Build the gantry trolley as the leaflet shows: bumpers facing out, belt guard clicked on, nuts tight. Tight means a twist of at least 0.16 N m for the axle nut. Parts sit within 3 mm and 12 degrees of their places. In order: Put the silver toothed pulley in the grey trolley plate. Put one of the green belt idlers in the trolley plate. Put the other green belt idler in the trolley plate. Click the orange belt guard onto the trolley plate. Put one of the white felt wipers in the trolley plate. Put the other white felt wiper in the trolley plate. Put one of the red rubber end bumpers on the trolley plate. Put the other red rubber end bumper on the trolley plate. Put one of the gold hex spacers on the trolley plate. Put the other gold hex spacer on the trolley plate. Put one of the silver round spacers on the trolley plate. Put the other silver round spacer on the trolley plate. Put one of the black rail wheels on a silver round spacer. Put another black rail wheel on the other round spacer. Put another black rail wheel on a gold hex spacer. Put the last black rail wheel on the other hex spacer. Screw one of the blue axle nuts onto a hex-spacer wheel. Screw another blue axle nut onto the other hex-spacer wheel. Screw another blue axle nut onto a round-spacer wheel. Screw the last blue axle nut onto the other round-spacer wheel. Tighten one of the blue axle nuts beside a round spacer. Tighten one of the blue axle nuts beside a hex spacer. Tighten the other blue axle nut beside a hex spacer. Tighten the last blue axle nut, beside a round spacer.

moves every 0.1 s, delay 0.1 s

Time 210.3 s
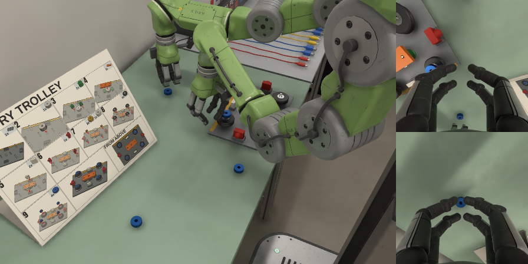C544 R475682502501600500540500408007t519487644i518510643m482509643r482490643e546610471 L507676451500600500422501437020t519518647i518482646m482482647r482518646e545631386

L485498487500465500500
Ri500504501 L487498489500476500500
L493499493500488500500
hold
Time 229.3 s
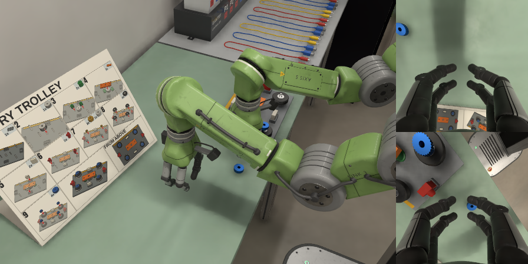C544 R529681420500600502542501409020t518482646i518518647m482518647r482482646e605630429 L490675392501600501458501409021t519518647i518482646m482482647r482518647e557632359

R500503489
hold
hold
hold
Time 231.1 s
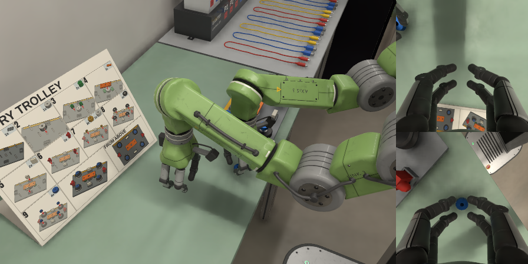C544 R528690416500600501542500409019t518482646i518517647m482518647r482483646e604632428 L490675392500600501459501409021t519518647i518482646m482482647r482518647e558632359

R501506500t500504500m500495500r500504500
R502502500t500504500i500495500m500495500r500504500
Rt500504500i500495500m500495500r500504500
Rt500502500i500499500m500499500r500502500
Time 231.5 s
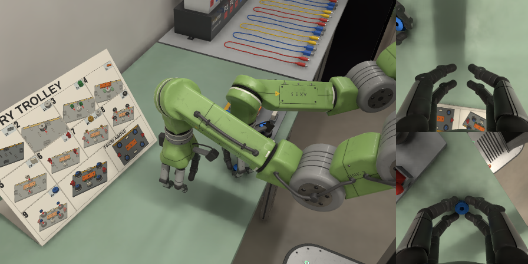C544 R528692416500600501542500409009t518487646i518512647m482512647r482487646e605632428 L490675392500600501459501409021t519518647i518482646m482482647r482518647e558632359

Rt500505498i500492497m500492497r500508497
Rt500510496i500485493m500485493r500515494
Rt500513495i500481491m500481491r500519492
Rt500510495i500486493m500486493r500514493
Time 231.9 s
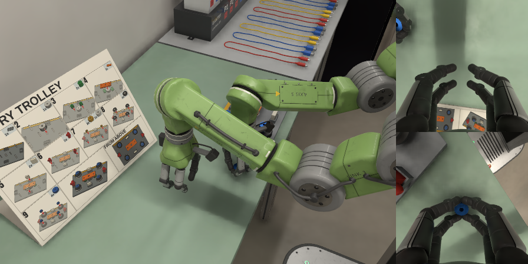C544 R528692416500600501542500409000t519493645i518505644m482505644r482494644e605632428 L490675392500600501459501409021t519518647i518482646m482482647r482518647e558632359

R501497500t500508497i500488495m500488495r500512495
R501487502t500506498i500491496m500490496r500510496
R503476506t500505498i500492497m500492497r500508497
R510467519t499504498i500494497m500493497r500507497
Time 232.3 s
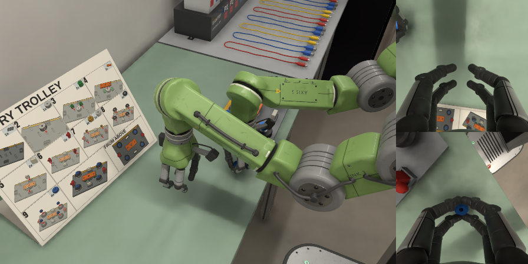C544 R528687418500600501542501409000t519493645i518505644m482505645r482493645e605631429 L490675392500600501459501409021t519518647i518482646m482482647r482518647e558632359

R518464534t499503499i500496499m500496498r500505498e515490510 L502499500e499501500
R525473547t499501499i500498499m500498499r500503499
R530486555t500501500i500499500m500499500r500502500
R532496558t499500500i500499500m500499500r500501500
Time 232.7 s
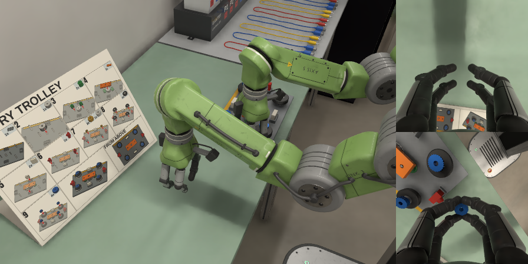C544 R536676433499600500541500409000t519492645i518505645m482506645r482493645e611629432 L490675392500600501459501409021t519518647i518482646m482482647r482518647e558632359

R533500558501501499500i500500501m500499500r500501500
R533501557m500499500r500501500
R533501555i500501500m500501500r500501500
R533501555t499500500r500499500
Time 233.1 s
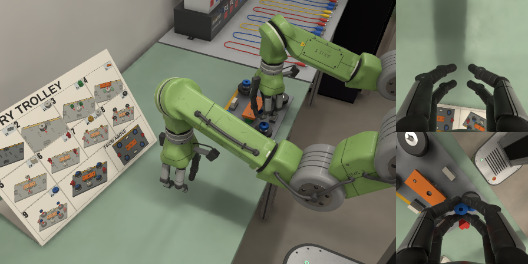C544 R552676460499600500541500409000t519492646i518506646m482507646r482492646e624628435 L490675392500600501459501409021t519518647i518482646m482482647r482518647e557632359

R533501556i500501500
R532502552m500499500
R528502545501501500500
R521506533
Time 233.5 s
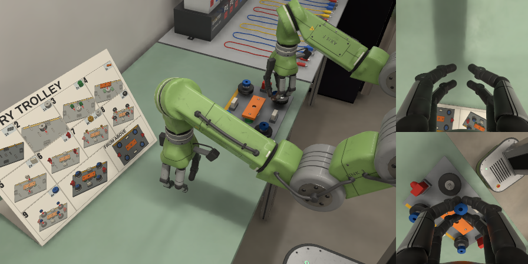C544 R564676482499600500540500408000t519492646i518507646m482508646r482491646e626628437 L490675392500600501459501409021t519518647i518482646m482482647r482518647e558632359

R514508521
R507506510
hold
Rt500499500
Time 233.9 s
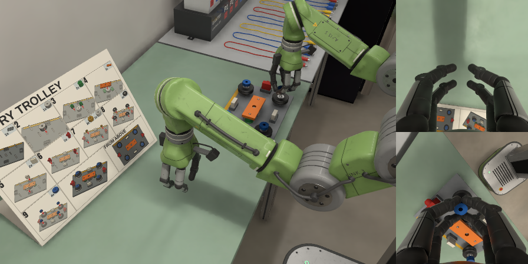C544 R568679488499600500540500408000t519492646i518507646m482508646r482491646e626628438 L490675392500600501459501409021t519518647i518482646m482482647r482518647e558632359

hold
hold
R501500498t499501500r500501500
R501500497i500499500r500502500
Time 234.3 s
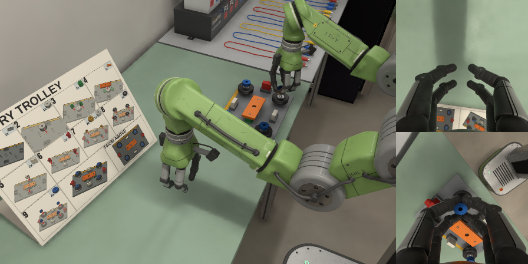C544 R568679488499600501540501408001t519491646i518507646m482507646r482491646e626628438 L490675392500600501459501409021t519518647i518482646m482482647r482518647e558632359

R501502497t499502500m500499499r500503499
R501503498i500498499m500498499r500502499
R501503499t499500500i500499500m500498500
R500503500m500499500r500501500
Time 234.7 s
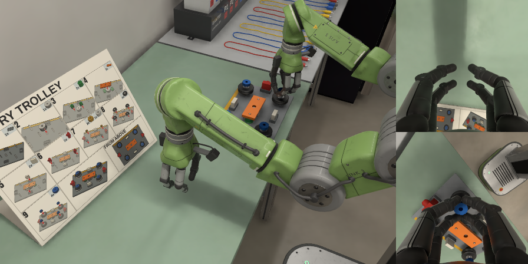C544 R568680487500600501540501408000t519492646i518507646m482507646r482492646e626629437 L490675392500600501459501409021t519518647i518482646m482482647r482518647e558632359

R501504500r500500501
R501503499
R501502499
Rr500500499
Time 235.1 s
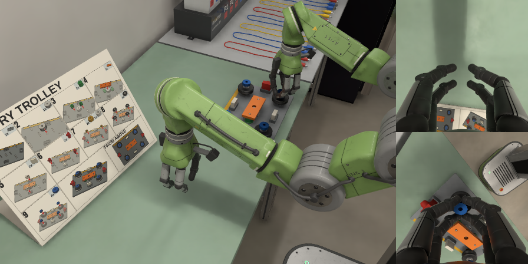C544 R568682487499600501540501408000t519491646i518507646m482507646r482491647e626629437 L490675392500600501459501409021t519518647i518482646m482482647r482518647e558632359

hold
hold
R501500500500523500500i500501500 L505500510500496500500
R501500500500546500500 L511500522500490500500
R501501500500554500500 L517499537500483500500
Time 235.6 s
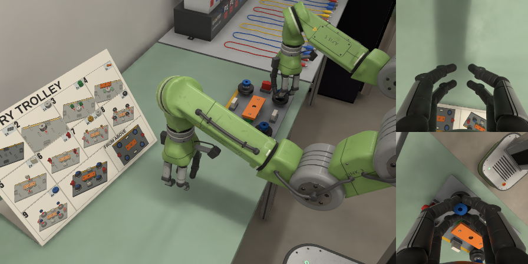C544 R568682487500600501518501402000t519491646i518507646m482507646r482491646e626630437 L492675395500600500463500407021t519518647i518482646m482482647r482518647e558632359

R502501500500555500500 L522498549500477500500
R502501500500556500500 L527499555500474500500
R502501499500556500500 L528499557501473500500
R503500499499555500500i500501500m500501500 L528498557501472500500
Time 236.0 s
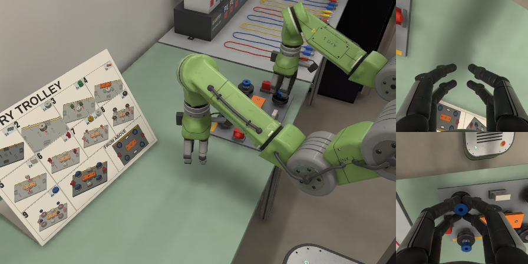C544 R568682488500600501432501427001t518491646i518508646m482508646r482492646e626633437 L503675420500600500502500400021t519518647i518482646m482482647r482518647e559631370

R503500498499551500500 L528499557501472500500
R502500498500532500500t500497501i500503500m500503500r500497501 L528500557501472500500
R502500497500507500500t500493501i500506500m500506500r500493501 L528501555501473500500
R502500497499479500500t500491500i500508500m500508500r500490501 L526501551501474500500
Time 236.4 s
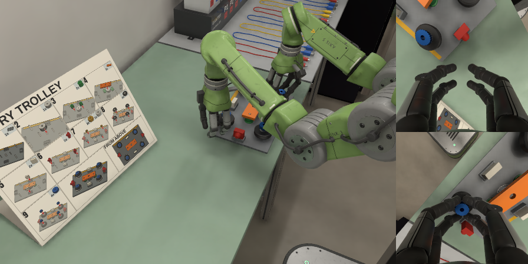C544 R568682489501600501406501465006t518489647i518511646m482512647r482490646e626634438 L515676445500600499542499409021t519518647i518482646m482482647r482518647e560626383

R501500498499458500500t500493500i500507500m500507500 L523501546502475500500
R500499499500449500500m500505500r500495500 L517502535502482500500
R500499499501447500500m500502500r500498500 L511503523502490500500
R500498499500447500500 L505501511502495500500
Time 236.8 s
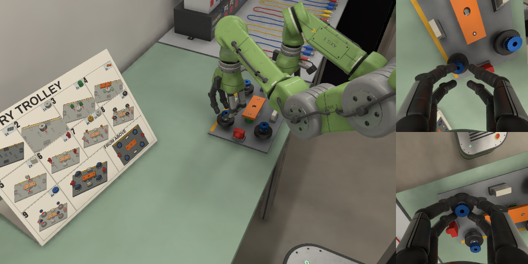C544 R568682488500600501450501413019t518482647i518517646m482519647r482482647e626633437 L522677461500600500565500424021t519518647i518482646m482482647r482518647e560620394

R500499498500447500500m500499500
R500499498500447500500
R501499498500447500500
R501499499500447501500
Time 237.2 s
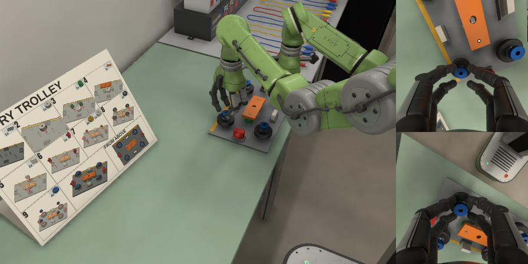C544 R568682487500600500528500404020t518482647i518518646m482518647r482482647e626630437 L523677462500600501566501425021t519518647i518482646m482482647r482518647e560620394

R501500499500447501500
R501499499500447500500
R501499499501447500500
R500499499500448500500
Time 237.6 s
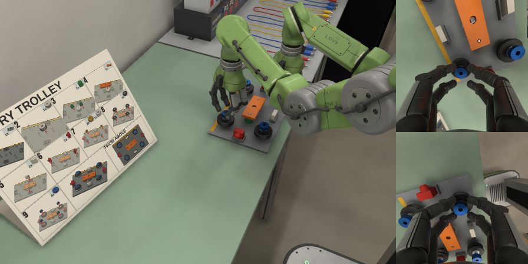C544 R569682487500600500588500453020t518482647i518518646m482518647r482482647e626628437 L523677462500600501566501425021t519518647i518482646m482482647r482518647e560620394

R500498499500447500500
R501499498500447501500
R501500499500447501500
R501500499500447500500
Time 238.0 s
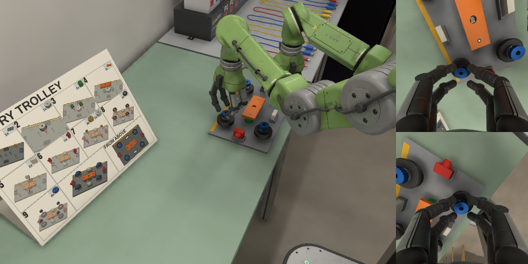C544 R569682487500600499595501530020t518482647i518518646m482518647r482482647e627625437 L522677462500600501566501425021t519518647i518482646m482482647r482518647e560620394

R500499499500451500500
R500499499500470500500
R500499499500489500500
hold
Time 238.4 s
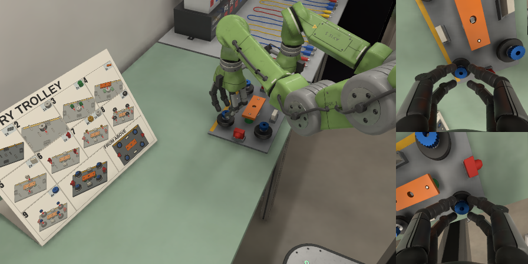C544 R569682487500600499572501570020t518482647i518518646m482518647r482482647e626624437 L522677462500600501566501425021t519518647i518482646m482482647r482518647e560620394

hold
hold
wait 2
R500499498 L500499497
hold
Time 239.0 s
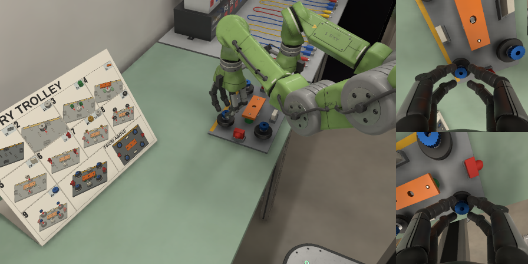C544 R569682487500600499571501570020t518482647i518518646m482518647r482482647e626624437 L522677461500600501566501425021t519518647i518482646m482482647r482518647e560620394

hold
hold
R501499498501477501500t500505500i500495500m500495500r500505500 L500506501500490500500
R501498498501458501500 L499512502499481500500t500497500i500502500m500504500r500497500
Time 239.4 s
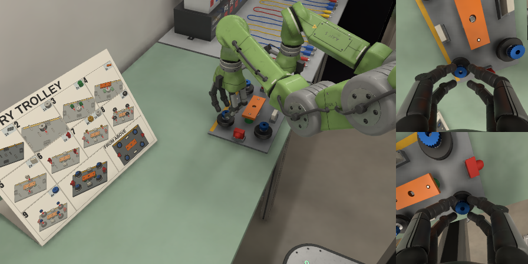C544 R569682487500600499562501579018t518483647i518517646m482517647r482483647e627623437 L522678461500600501570500429021t519518647i518482646m482482647r482518647e560620394

R500498499500468500500t500505500m500495500r500505500 L499511501500478500500t500495500i500504500m500506500r500495500
Rt500505500i500501500m500495500r500505500 L499508500501479500500
R500499499500498500500t500505500i500501500m500495500r500505500 L499504498500486500500t500495500i500504500m500506499r500495500
R501499498500504500500t500505500m500495500r500505500 L500500498t500495500i500504500m500506499r500495500
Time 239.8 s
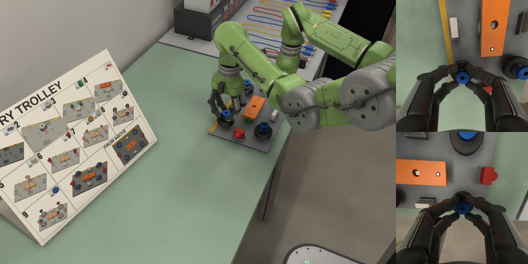C544 R569682487500600499537501593010t518489647i518515647m482511647r482489647e627622437 L522682462500600500587500452012t519513647i518486646m482488647r482513647e559619395

R501499498500524500500t500500499m500494500r500505500 Lt500495500i500504500m500506500r500495500
R501499499500546500500m500495500r500505500 L501499499501504501500t500495500i500504500r500495500
R502499499500556500500t500505498i500495498m500496498r500504498 L500499499501525501500t500495500i500504500m500505500r500500499
R501499499501557500500t500511496i500487495m500489494r500511494 L500499499500548500500t500495500i500504501
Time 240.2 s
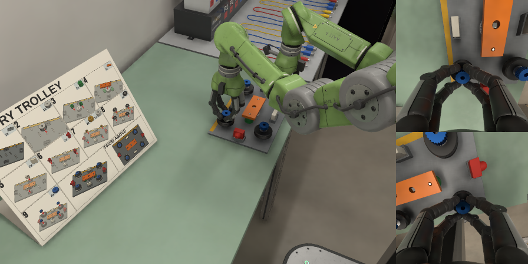C544 R569682487499600499581501559011t519488647i518515647m482507647r482493647e627624437 L522682462500600500579501439002t519508647i518490646m482493647r482510647e560619394

R501500498501557500500t500517493i500481492m500483490r500517490 L500499499500558500500i500505500r500501499
R502500497500557500500t500516493i500482492m500482490r500517490 L501499499500560500500t499496498i500505498m500505498r500493498
R502500496499557500500r500517491 L501499498500560500500t499491495i500513494m500512494r500484495
R501499496499558500500r500517491 L500499497500560500500t499486493i500519490m500519490r500477491
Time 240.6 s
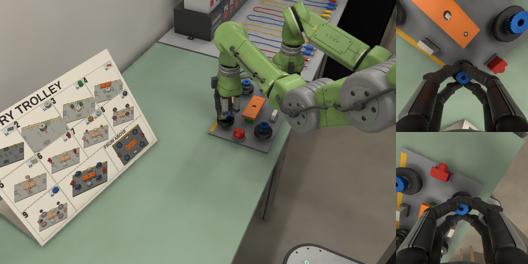C544 R569682487499600500597501477000t520497644i518506643m482505645r482494645e627627437 L522682463500600500503500400000t520505646i518493647m482497646r482509646e560619394

R500499496500558499500 L500498497500559500500t499486493i500519490m500519490r500478490
R500500496500557499500 L499498498500559500500
R500500496500557500500 L499499498500560500500m500520489
R500500496500557500500r500518491 L499499498500560500500
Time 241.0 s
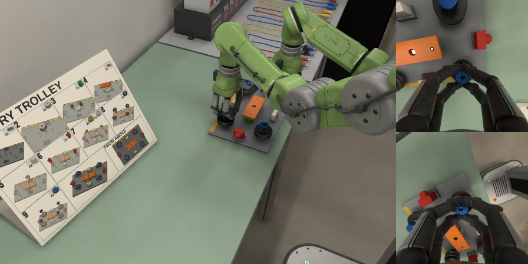C544 R568682487499600501546501411000t520496645i518507644m482505645r482494645e626630437 L522682462501600500424500435000t520503646i518492647m482496646r482507646e560619394

R500500496500557500500 L499498499500560500500
R500500497499558500500 L498498499500560500500
R501500497499558500500 L498499499501560500500
R501500497500557500500 L498499499501560501500
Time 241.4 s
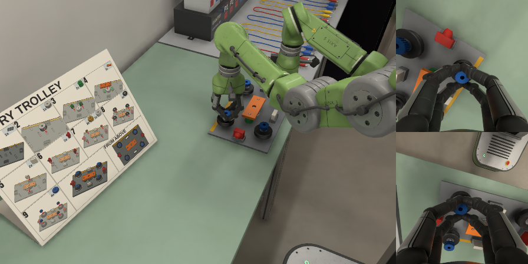C544 R567682488500600501473501404000t520496645i518507644m482505645r482494646e626632437 L522682462501600499400501507000t520502646i518492647m482496646r482507646e560618395

R501500497500557500500 L498498499500560501500
R501500497499558500500 L499498499500560501500e499500502
R501500496499558500500e499503501 L499498500501560500500
R501499496499557500500e499501500 L499499499501560500500e499499502
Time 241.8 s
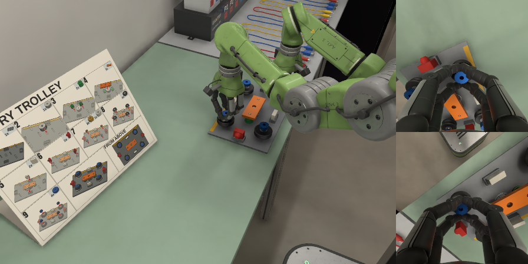C544 R568682489500600501409501458000t520496645i518507644m482505645r482494645e625635438 L522682462500600499444501583000t520502645i518491647m482496646r482507646e560618394

R501500496499557500500 L499499499500560500500
R502499496499558500500 L499499498500560501500i500519490
R501499496500558500500i500487494 L499499499501559500500
R501499496500557500500 L498499499501560500500
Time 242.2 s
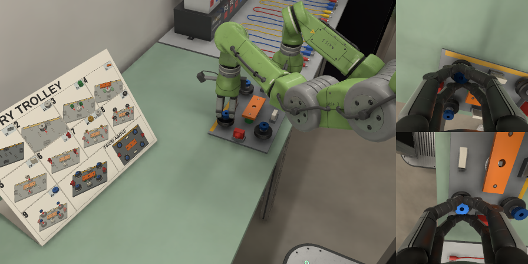C544 R569682489501600500414500551000t520497645i518508644m482504645r482498644e625637438 L522683462500600499539501592000t520499644i518493646m482496646r482507646e560618395

R500499496500557500500 L498499499501560500500
R500500496499550500500 L498499499501560500500
R500500497499509500500t499504498i500491497m500490495r500507496 L498499500500560500500
R499500497500465500500t499493500i500501500m500502499r500494500 L498498501500552500500m500516491e499499502
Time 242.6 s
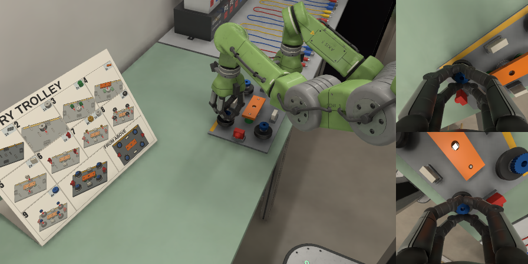C544 R569682488500600499460501591000t520497645i518508644m482505645r482499644e625638438 L522683461500600500593500537000t520500644i518493646m482500645r482506646e560617394

R499500496500444500500t499486502i500508502m500512501r500485502 L499498501501510500500t499497498i500512494m500508495r500488494
R499499496500439500500t499486502i500510502m500515502r500484503 L499498501501465500500t499508501i500500498m500493500r500501498
R498499496500438500500t499490502i500509502m500516503r500485503 L499498500500444501500t499515502i500491500m500484502r500510500
R499500497500438500500t500497500i500505501m500511502r500493501 L499498500500440501500t499516502i500488501m500482502r500514501
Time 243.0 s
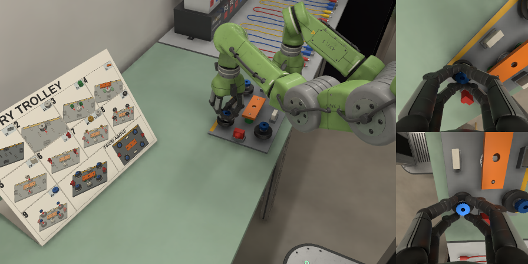C544 R568682488501600500403500524018t519483647i518517646m482517646r482483646e625637438 L522683461500600499586501550000t520507645i518492645m482495645r482507645e559618395

R500500498500439500500i500501500m500504501r500499500 L500498501501439500500t499513501i500487502m500483502r500514502
R501499499500440500500m500499500e501492499 L501498501501439500500t499506501i500494501m500492501r500511502
R501499499500440500500i500499500m500497500 L501499499500439500500t499500500i500499500m500499500r500504501
R501499498500440500500 L502499499500440500500t500498500r500499500
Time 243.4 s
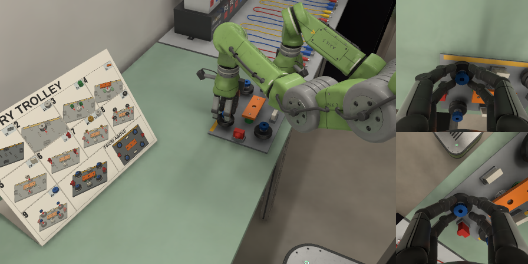C544 R568682488500600500421500438020t519482646i518518646m482520647r482482647e626634437 L521682462500600500514500599022t518519647i518481647m482480647r482521647e559618395

R501500498500440500500 L502500498500440500500r500497500
R501499498500440500500 L501499498500440500500
R501499498501441500500 L500499499500440500500m500501500r500498500
R501499499501441500500 L501499499500440500500
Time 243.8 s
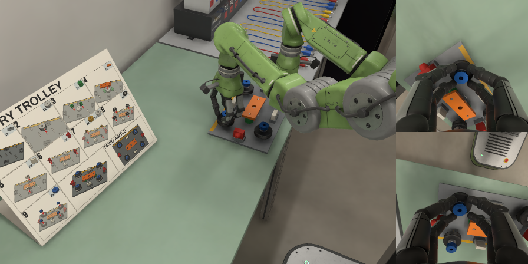C544 R568682487500600501499501400019t519482646i518518647m482518647r482482647e626632437 L522682462500600500431500572020t519518647i518482646m482482647r482518647e560618394

R502499499500440500500 L501500499500440500500
R502499499500440500500 L501499499500440500500
R501500499500440500500 L500498499500441500500
R500499499500440500500 L501499499500441500500
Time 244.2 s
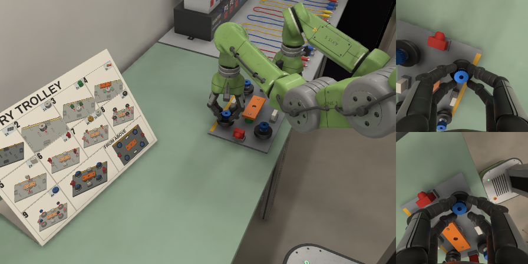C544 R568682487500600500578500437019t519482646i518518647m482518647r482482647e626629437 L522682462500600500400500491020t519518647i518482646m482482647r482518647e560618395

R500499499500441500500 L501500499500440500500
R500499500500441501500 L501500498500440500500
R501500500500440501500e501490500 L500499498500440500500e499501500
R501499499501440500500t500502500i500497500m500496499r500503500 L500499499500440500500
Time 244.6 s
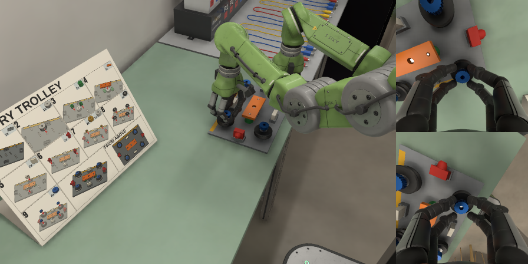C544 R569682487499600499598501522019t519482646i518518647m482518647r482482647e627625437 L522683462500600500445500417020t519518647i518482646m482482647r482518647e560619395

R501499499501441500500t500504500i500495500m500494499r500505500 L500498499500440500500
R500499500500441500500i500495500m500494500 L500499499500441500500t500497500i500503500m500503500r500496500
R500499500500440500500t500504500i500495500m500495500r500505500 L500500498500441500500t500495500i500505500m500505500r500494500
R500499499500444500500t500504500i500495500m500496500r500505500 L500499498500440500500t500495500m500505500
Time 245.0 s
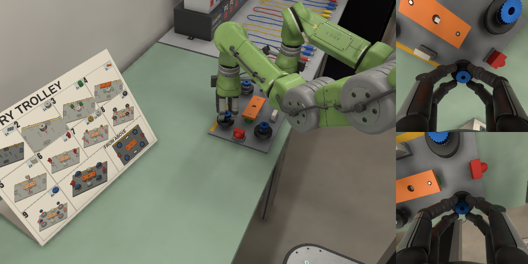C544 R569682488500600500544500590011t519486646i518513647m482512647r482487647e627622437 L522683462500600500530500405015t519515647i518484647m482485647r482515647e559619395

R500499499500465500500t500504500i500499500m500495500r500505500 L500499499501440500500t500495500i500505500m500505500r500494500
Rt500504500m500495500r500505500 L500499499501445501500t500495500i500505500m500505500r500494500
R501499498t500504500m500495500r500505500 L501499498500465500500t500500499i500505500m500505500r500494500
Rt500504501m500500499r500505500 L501499499500487500500t500501500i500505500m500505500r500494500
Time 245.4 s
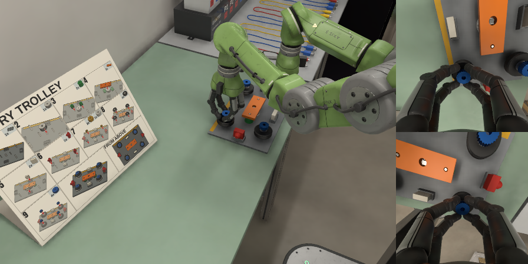C544 R569682488500600500515500599005t519491646i518513647m482509647r482492647e627621437 L521683462500600500587500450005t519511647i518490647m482490647r482508647e559619395

Rt499500500i500497499m500497499r500501499 Li500505500m500505500
R500500499500500500500t499504497i500489496m500490495r500508496 Lt500499499i500501499m500502499r500497498
R500500499500504500500t500509494i500482492m500482492r500514492 L501499500500505500500t500493497i500508496m500508496r500490495
R501499499500524500500t500512493i500479490m500479489r500518490 L502499499500526500500t500488495i500515492m500515492r500483491
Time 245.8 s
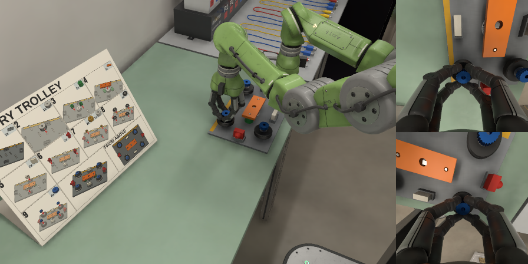C544 R569682488500600499517500599000t519493645i518509646m482507646r482495646e626621437 L521683462500600500587500451003t519511646i518493646m482494646r482507647e559619395

R501499498500547500500t500511495i500482491 L502498499501548500500t500486494i500518490m500518490r500479489
R502499497500558500500 L502498499501558500500i500517491
R502498497500560500500m500484492r500515492 L502497498500560500500i500517491m500515492r500481490
R502498496500560500500m500484492 L501498498500560500500
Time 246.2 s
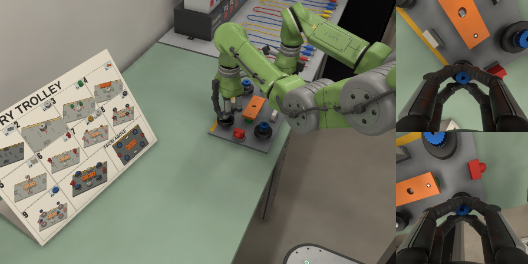C544 R569683488500600499574500567000t520498643i518504644m482503645r482497644e627623437 L522683462500600500537500407000t519507645i518495645m482497644r482505646e560619394

R502498496501560500500i500486493m500484492r500516492 L501498498500560500500
R502498496501560500500 L500498497500560500500
R501498496500560500500t499508496m500484491 L500498497500560500500
R500498496500560500500r500518490 L499498497500560500500
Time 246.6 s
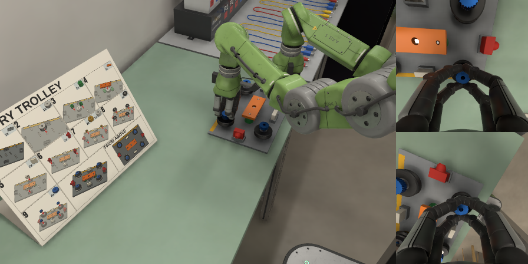C544 R569682487500600500599500485000t520497644i518503644m482502645r482495646e627626437 L522683462500600500450500413000t520506645i518495645m482498644r482504646e560619394

R500499496500560500500r500519490 L499498497500560500500
R500499496500560500500 L499498498500560500500m500515492e498500502
R500499496500560500500m500485492e499505501 L499498499500560500500
R500499497500560500500 L499498499500559500500t499494497e498498502
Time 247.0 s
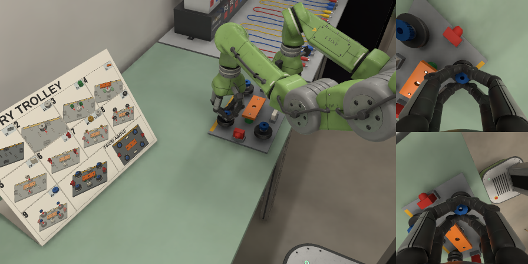C544 R568682487500600501541501409000t520495645i518503644m482501644r482494647e626630437 L522683462501600500400501497000t520503643i518497644m482497644r482504646e560619394

R500499497500560500500 L499498499500559500500i500515492
R500500497500560500500 L499498499500560500500
R500500497499560500500 L499498499501560500500
R501500497499560500500t498512494 L499498499501560500500i500516492
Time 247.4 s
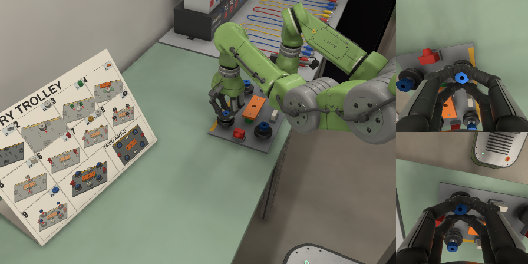C544 R567682488500600501455501411000t520494646i518504644m482501644r482494647e626633437 L522683462501600499435501576000t520503643i518496645m482497644r482503646e560619394

R502500497499561500500 L499498499500560501500
R502500497500560500500e500502500 L499498499500560501500
R502500496499560500500t499512494e500498500 L499498499501560500500m500516492e499501501
R502500496499560500500 L499498499501560500500r500481490
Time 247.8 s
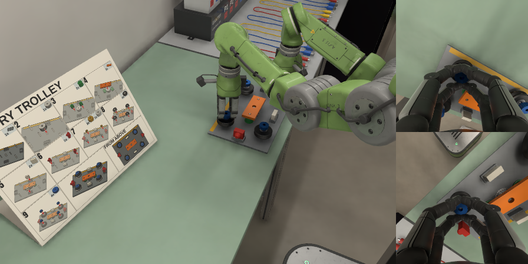C544 R568682489500600501402500479000t519494646i518505645m482502645r482496646e625634438 L522683462500600499518501598000t520503643i518496645m482497645r482503646e560618394

R502500496499560500500i500485492 L499498499501560500500i500517491
R502500496499561500500 L499498500501560500500
R501500496500561500500 L499498500501560500500t499494498
R501500495500560500500m500483491 L500498500500560500500
